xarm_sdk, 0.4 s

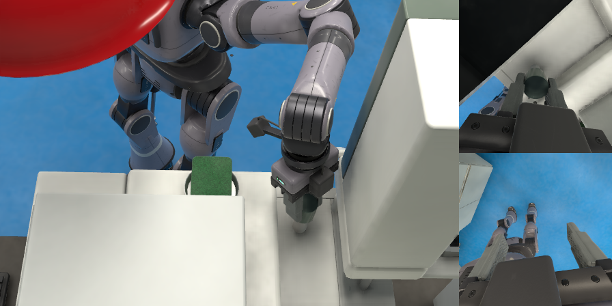R 376 -251 1308, 0 0 -100, 0 -100 0, 94. L 281 655 1300, 1 18 -98, 100 -10 0, 34. Camera 725 873 2243, -39 -34 -86, -71 71 4
right.set_servo_cartesian([376.4, -251.1, 1307.9, 180.0, 0.0, 0.0])
right.set_gripper_position(850)
left.set_servo_cartesian([280.9, 654.6, 1300.2, -179.8, -10.3, 84.4])
left.set_gripper_position(307)

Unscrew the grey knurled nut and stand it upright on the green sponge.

right.set_servo_cartesian([375.9, -251.2, 1308.0, 180.0, 0.0, 0.0])
left.set_servo_cartesian([281.8, 654.7, 1301.2, -179.7, -10.3, 105.8])
left.set_gripper_position(2)
